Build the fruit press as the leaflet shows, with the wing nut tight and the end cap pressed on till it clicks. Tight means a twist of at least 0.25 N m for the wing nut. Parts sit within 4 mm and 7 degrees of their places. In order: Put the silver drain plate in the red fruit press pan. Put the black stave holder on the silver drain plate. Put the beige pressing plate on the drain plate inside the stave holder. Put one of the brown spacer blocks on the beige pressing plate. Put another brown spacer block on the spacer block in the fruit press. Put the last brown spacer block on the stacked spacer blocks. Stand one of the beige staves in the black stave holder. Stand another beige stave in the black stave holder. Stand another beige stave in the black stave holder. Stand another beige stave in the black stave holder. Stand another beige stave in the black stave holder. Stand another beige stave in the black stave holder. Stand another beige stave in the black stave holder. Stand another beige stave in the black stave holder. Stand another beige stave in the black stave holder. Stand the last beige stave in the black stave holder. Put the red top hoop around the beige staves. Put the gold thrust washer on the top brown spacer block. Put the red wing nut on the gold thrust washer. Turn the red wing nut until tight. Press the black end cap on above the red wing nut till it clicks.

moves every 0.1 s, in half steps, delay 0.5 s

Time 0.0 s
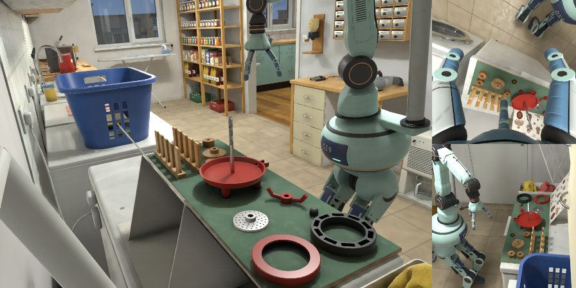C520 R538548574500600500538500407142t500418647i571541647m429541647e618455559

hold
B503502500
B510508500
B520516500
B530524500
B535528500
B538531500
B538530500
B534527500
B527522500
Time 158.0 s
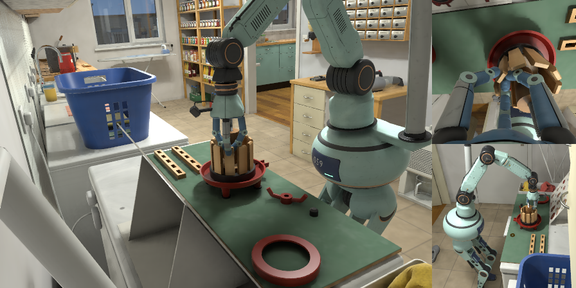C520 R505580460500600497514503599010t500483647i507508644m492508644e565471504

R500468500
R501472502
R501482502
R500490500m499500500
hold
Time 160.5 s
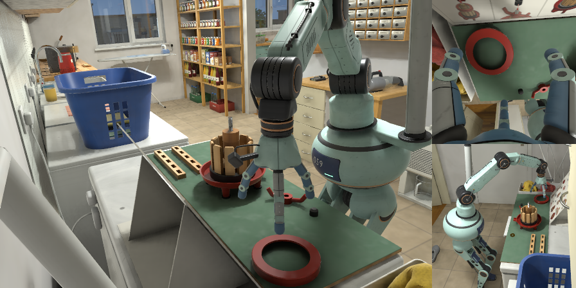C520 R526586396501600500511500599142t500417647i571541647m429541647e567498465

hold
R498500501
hold
hold
hold
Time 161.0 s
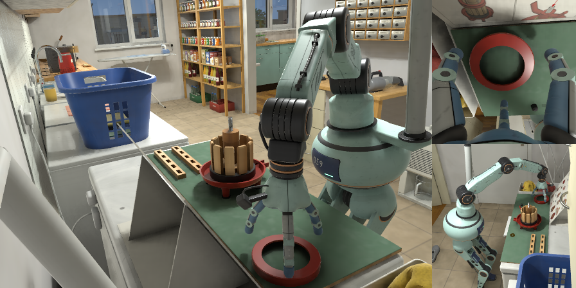C520 R529603388500600500511500599142t500418646i571541647m429541647e566508459

R500516496
R501532491
R502534493
R499526498
R499516503
hold
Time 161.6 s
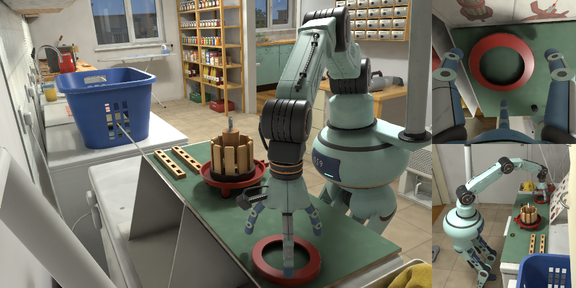C520 R529603388500600500511500599142t500418646i571541647m429541647e566508459

hold
hold
Rt500506500i496497500m504497500
hold
Rt500505500
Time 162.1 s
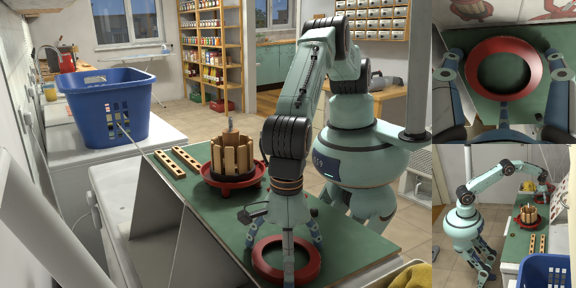C520 R529611387500600500511500599142t500418646i571541647m429541647e565513457

Rt500504500i497498499m503498499
Ri496498499m503498499
Rt500503500i496498500m501499500
Rt500498500i495497500m499501500
Rt500502501i495497502m506497502
R500484500t500506502i491495503m511494503
R501454502t500511503i489493503m515491503
R498424518i488493502
R491402542t500510502
R484398569m512492502
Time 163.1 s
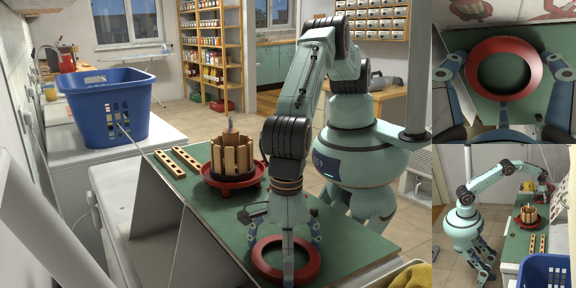C520 R529611387500600500511500599133t500425646i563537646m434538646e565513457

R478412592
R476428604
R472432610
R471430612
R470430610
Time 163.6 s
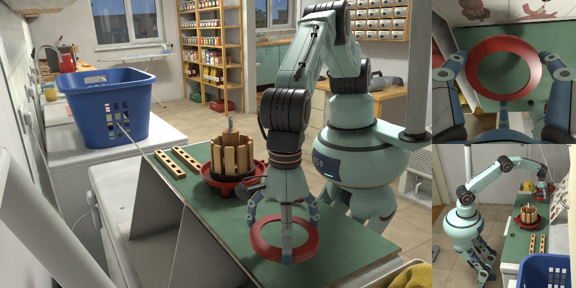C520 R528596391500600500511500599130t500426647i562535647m436537647e566502463

R468430611
R468436609
R468434611
R474436613
R474438615i489492502
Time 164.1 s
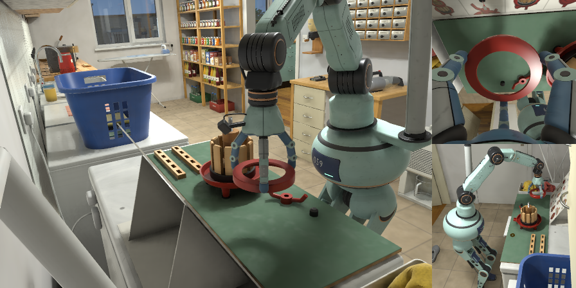C520 R521575418500600499511501599130t500426647i562535647m436536647e568479484

R473440618
R474480603
R478544580
R485582549
R494588522
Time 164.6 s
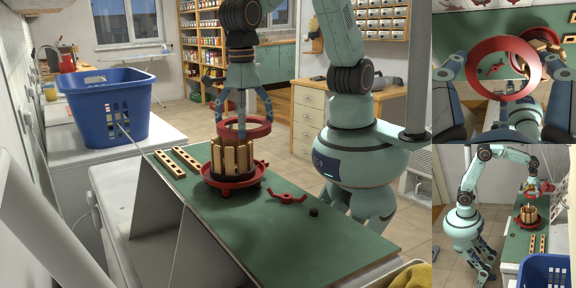C520 R513557449500600499511501599130t500426647i562535647m436536647e574466504

R498574505
R500558500
R500534500
R500512500i489492502m511492502
hold
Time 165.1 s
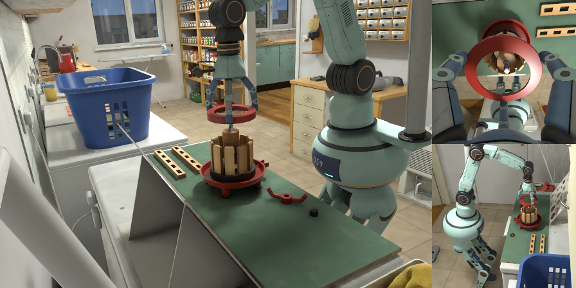C520 R507559473500600499511501599130t500426647i562535647m436536647e576463514

hold
hold
R500500500
hold
hold
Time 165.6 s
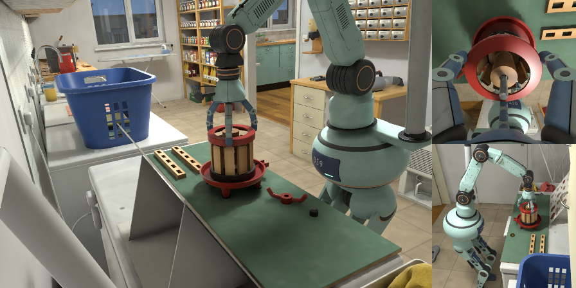C520 R507572474500600500511500599130t500426647i562535647m436536647e571465511

hold
R500502500498500501500
R500506500496500501500
R498508501496500501500t500509502i489492502m511491503
R498508501
R500510500
R501512497
R501512497
R500512500
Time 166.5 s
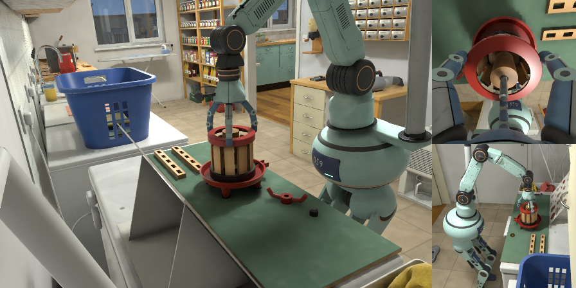C520 R507573474499600499511501599130t500425647i563535647m436536647e571465511

R500512500
R500510500
hold
R500498500
hold
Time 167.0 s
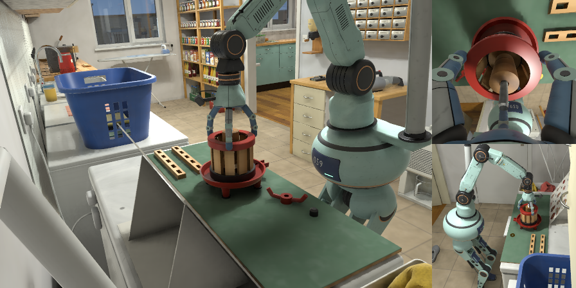C520 R507576473499600498511502599130t500425647i562534647m436535647e570466511

R500500500
Rt501510502i490492502m510493502
hold
hold
Rt500507502i493495502m507495502
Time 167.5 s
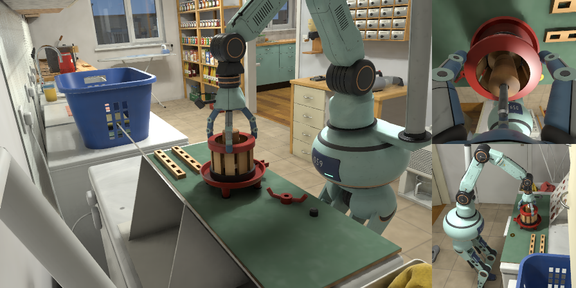C520 R506578473499600498511502599130t500425647i562534647m436535647e570467510

Rt500502500i498499500m502499500
Rt500499500i501501500m499501500
Rt500497500i503502500m497502500
Rt500494500i507504500m494503500
Rt500494500i507505500m494504500
Rt500497500m497503500
Ri501502500
R500496500
R500482500m500501500
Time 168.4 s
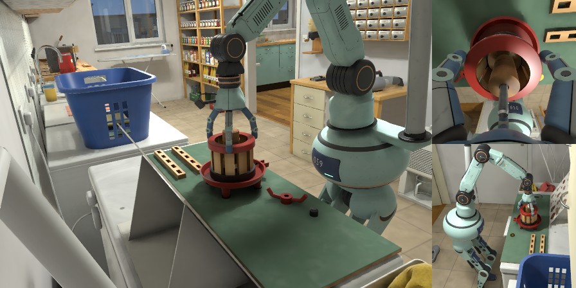C520 R506578473499600498511502599135t500423647i565535647m434536647e570467510

R500470500
R503472501
R502478499
hold
hold
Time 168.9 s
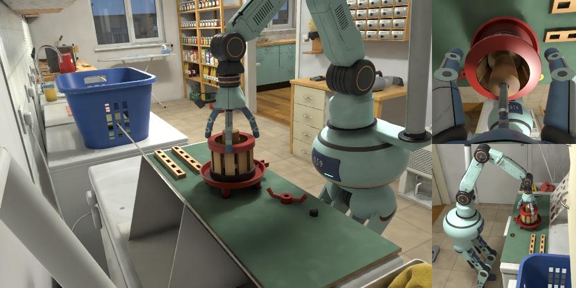C520 R506577473499600498511502599142t500418647i571541647m429540647e570466510

hold
hold
R501468502t500509500i493496500m508496500
R501434504t500512500i490494500m511494500
R500400506t500511500i490495500m510494500
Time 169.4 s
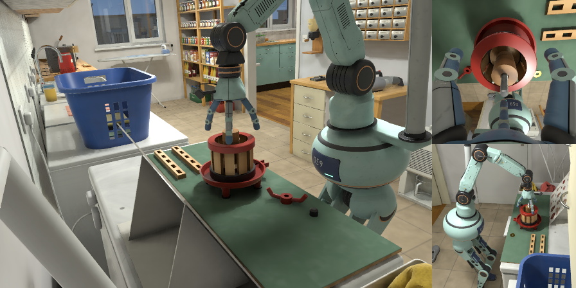C520 R507571473499600498511502599142t500418647i571541647m429541647e573465512

R501392514t500508499i491495499m509495499
R508448548t500506500i491495500m509494500
R516514584t500505500i490495500m510494500
R516568597502500499500t500506500i490494500m510494500
R516592595504498499500t500507500i490494500m510494500
R515600588t500508500i490494500m510494500
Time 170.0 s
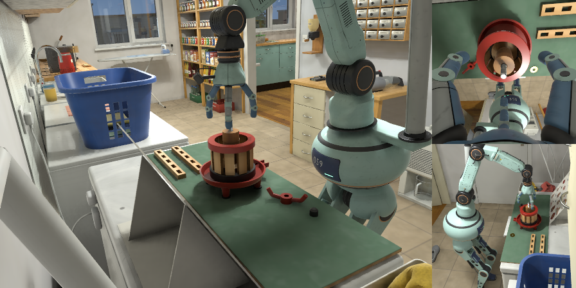C520 R507558474499600498511502599126t500429647i561535647m439535647e577462515

R523626592t500522503i490494500m510494500
R526648589t500540509i490494500m510494500
R493502498500500500500t500546515i494497500m506497500
Rt500510501i513508500m487508500
Rt500498500
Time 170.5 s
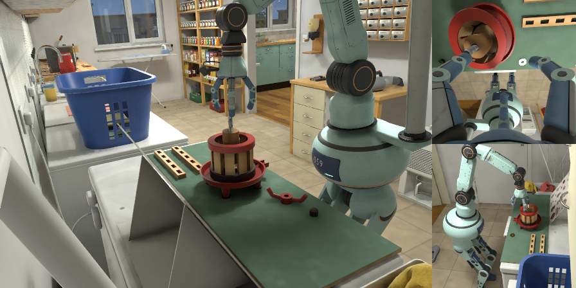C520 R510559492498600497510503599104t500432646i549528647m452528647e584459522

R504504499t500499500
hold
Rt500502500i500500499m500500499
R505504507502500499500t500514500i490494500m510494500
R508512520504500499500i490494500
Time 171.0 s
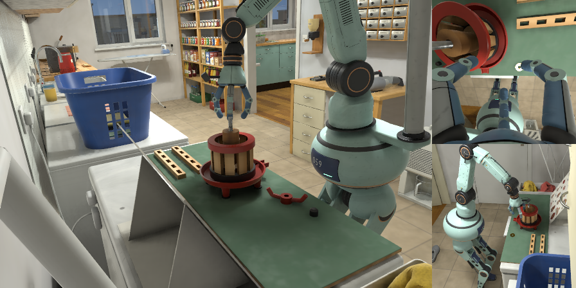C520 R508568503493598483511518598078t500443647i536521647m464521647e585458524

R513536538506500498500i490494500m511494500
R519566548509498496500t500506500i490494500m510494500
R520588550513498495500t500511500i490494500m510494500
R518602547515498494500t500512500i490494500m510494500
R513602534513500495500t500502500i498499500m502499500
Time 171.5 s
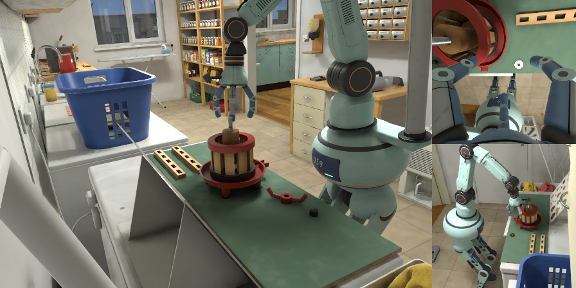C520 R510568503494599487511514598095t500445647i548528647m452528647e585458524

R507588519509500496500t500508498i489493497m511494497
R504568509506498498500t500504500i496497500m504498500
R502550506t500511497i488493496m512493496
R501528502t500500501i501501501m499500501
Rt500499501i502501501m498501501
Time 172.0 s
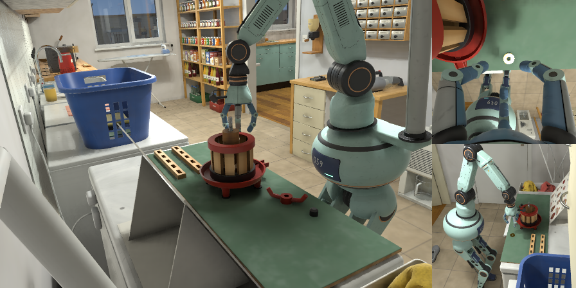C520 R515587515499600496510504599059t500463647i533519647m468518647e575462524

hold
Rt500499500
hold
hold
hold
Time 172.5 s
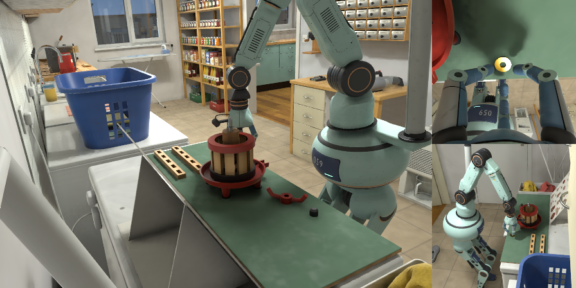C520 R516604518501600501509499600037t500472645i523513645m478513645e562468522

R497516497501500502500
R493530494
R494532496
R497524499498500501500
R498514501
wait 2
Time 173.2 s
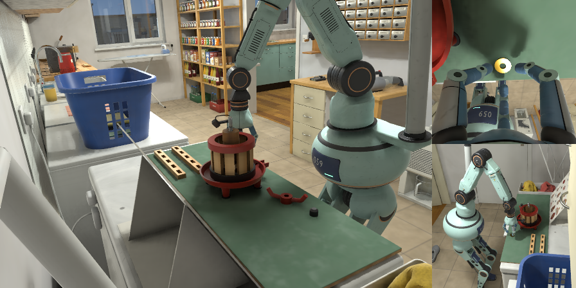C520 R516606518500600501509499600046t500469646i527515646m474515646e561469522

Rt500505500i496498500m504498500
hold
Rt500505500i496498500m504498500
Rt500505500i496498500m504498500
Rt500505500i496498500m504498500
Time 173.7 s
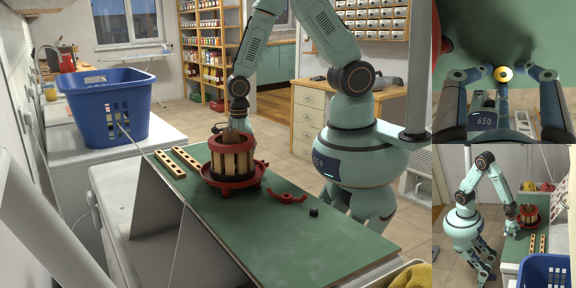C520 R515611517500600500509500600046t500469646i527515646m473515646e557472521

Rt500505500i496498500m504498500
Rt500505500i496498500m504498500
Rt500499500i496498500m499500500
Rt500502499i498499499m503498499
Rt500506497i493496496m508495496
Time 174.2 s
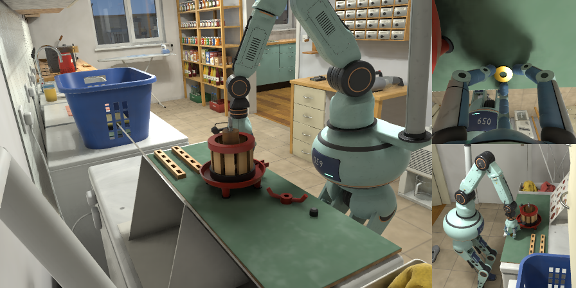C520 R515611517500600500509500600035t500475646i523513646m477513646e557472521

Ri494496497
Ri495497498m507496497
Rt500503499i495497498
Rt500503500i494497498m506497498
Rt500504499i493496497m507496497
Rt500505498i492496496m508496496
Ri491495496m509495496
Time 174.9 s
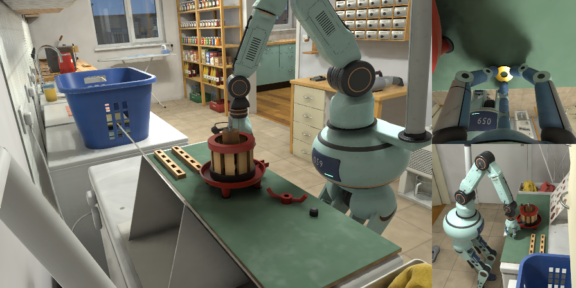C520 R515611517500600500509500600022t500482645i517509645m483510645e557472521

Rt500506497i490494495m511494495
Rt500507497i489494494
Rt500508497i488493494m513493494
R500500500
R500478500
R499448498t500506497i490495495m510494495
R497416493t500505497i492496496m508496496
R495396483
R491388465t500506497i490496495m509495495
R490394448t500507497i489495495m510494495
R486402432t500508497i488494494m512493494
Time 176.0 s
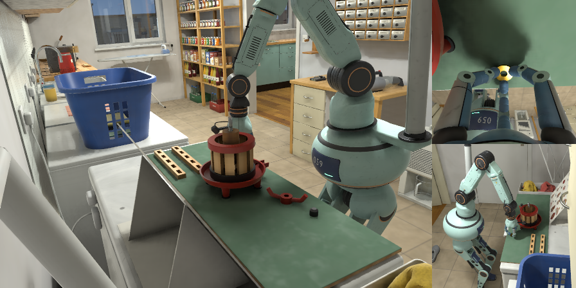C520 R515609517500600500509500600021t500483645i517509645m483509646e558471521

R485414422
R482418417t500508496i488494494
R482416410
R483420408
R485428412
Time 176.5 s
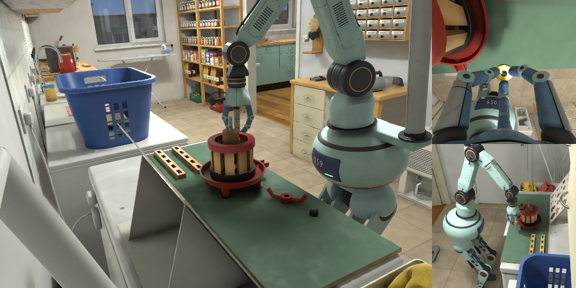C520 R513582510499600500509500600020t500483645i516509645m484510645e577461522

R487454423
R488482436
R492510464
R497526488t500505498i492496496m507496496
R502522499
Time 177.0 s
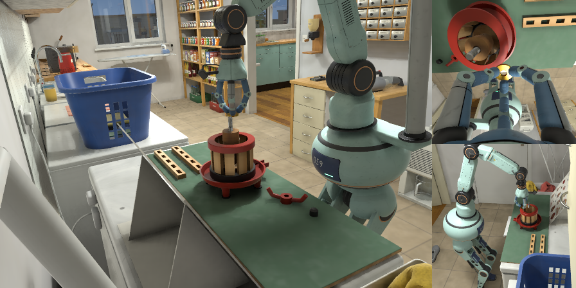C520 R509559487499600501509499600020t500482645i517509645m484509645e581460519

R500508500
hold
hold
hold
hold
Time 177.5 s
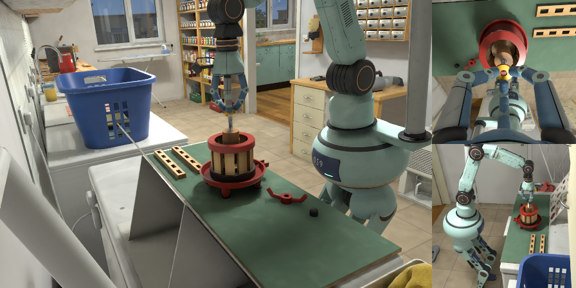C520 R506555474500600501509499600020t500482645i517509645m484509645e577462514

hold
R501500502498500501500
R501502502496500500500
R499504503495500498500
R498508501
R499510498
R500512500
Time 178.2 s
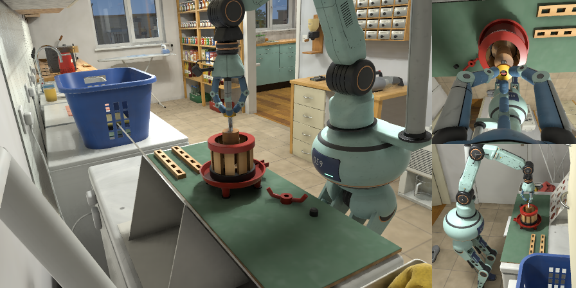C520 R506556474500600500509500600021t500482646i517508645m484509645e577462514

R500512500
R500496500t500506497
hold
hold
Rt500505498
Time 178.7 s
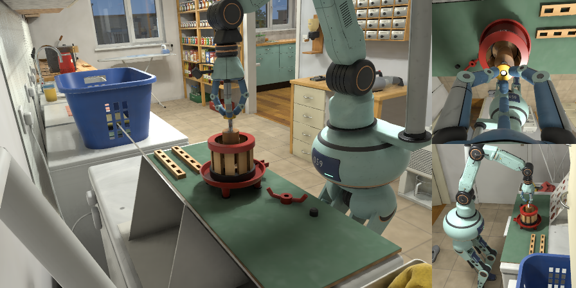C520 R506558474501600497509503600021t500482645i516509645m484509645e576462514

hold
hold
hold
R500502500
R500504500
R500504500
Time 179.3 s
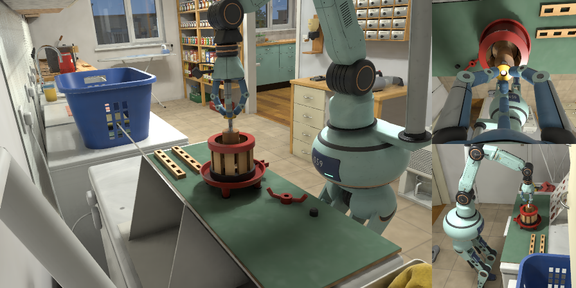C520 R507558474501600497509503600021t500482645i516509645m484509645e577462514

hold
R500502500
R500504500
hold
R500502500
R500504500
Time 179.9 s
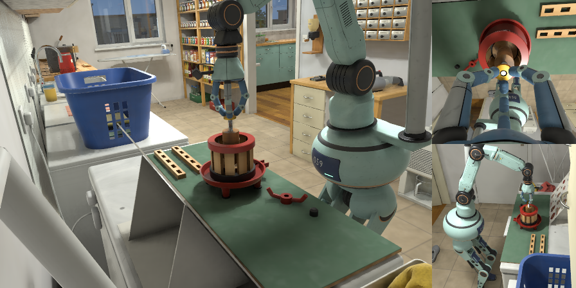C520 R506558474501600497509503600021t500482645i516508645m484509645e576463514

hold
R500502500
R500502500
R500504500
R500504500
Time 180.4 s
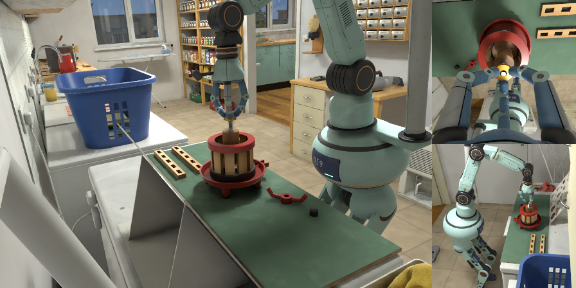C520 R507559474501600497509503600021t500482646i516508645m484509645e576463514

hold
R500502500
R499504498
R499504498
R500504500
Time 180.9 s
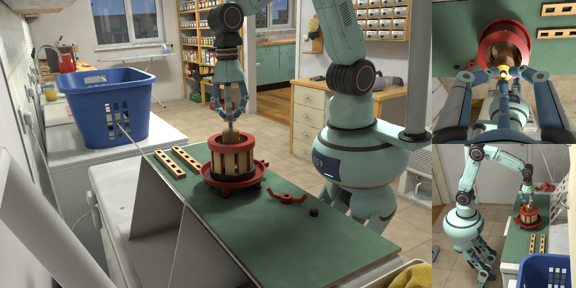C520 R507560474501600497509503600021t500482646i516508645m484509645e576463514

hold
R500502500
R500502500
R500504500
hold
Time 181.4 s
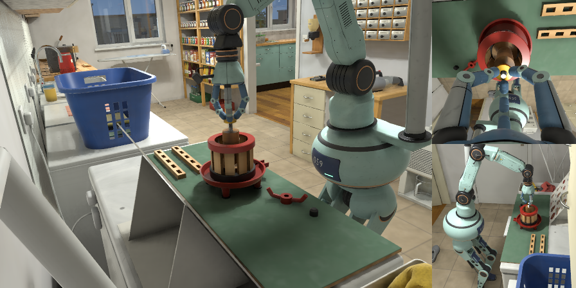C520 R506561474501600497509503600021t500482645i516509645m484509645e576463514

R500502500
R500502500
R500504500
hold
R499502498
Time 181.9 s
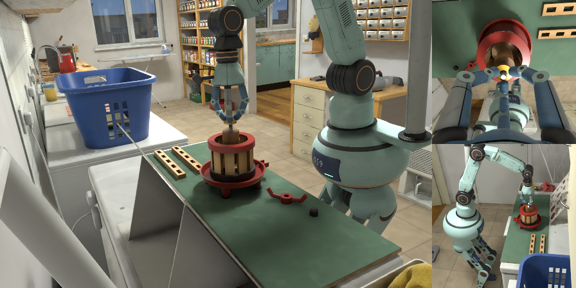C520 R507562474501600497509503600021t500482646i516509645m484509645e575463514

R499504498
hold
R500502500
R500502500
R500504500
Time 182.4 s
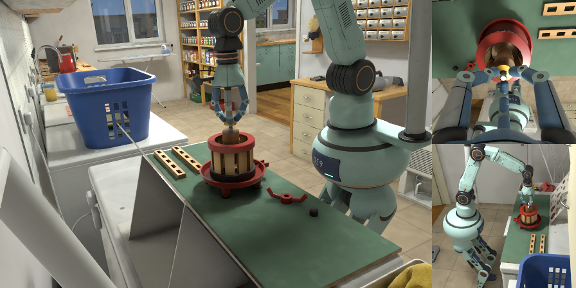C520 R507563474501600497509503600021t500482646i516509645m484509645e575463514

hold
R500502500
R500502500
R500504500
R500504500
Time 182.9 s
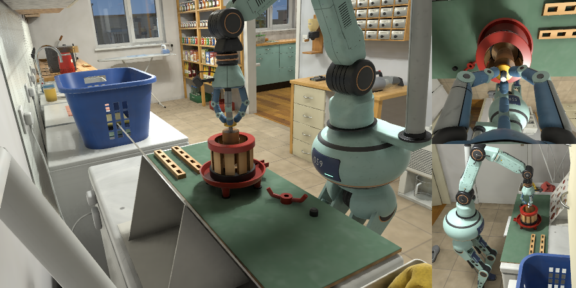C520 R507563474501600497509503600021t500482645i516509645m484509645e575463513

hold
R499502498
R499504498
hold
R500502500
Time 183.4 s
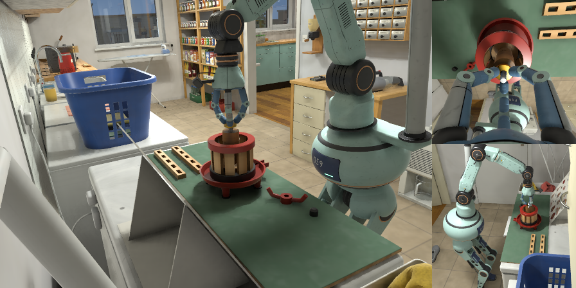C520 R507564474501600497509503600021t500482646i516509645m484509645e575464513

R500504500t500506497i492496496m508495496
Rt500505498m507496497
R500502500
R500502500
R500504500
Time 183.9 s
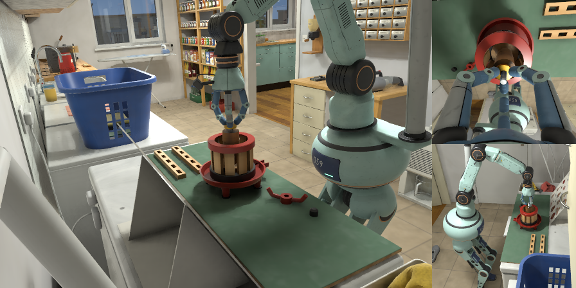C520 R507565474501600497509502600021t500482645i516509645m484510645e574464513

hold
R500502500
R500502500
R499504498
hold
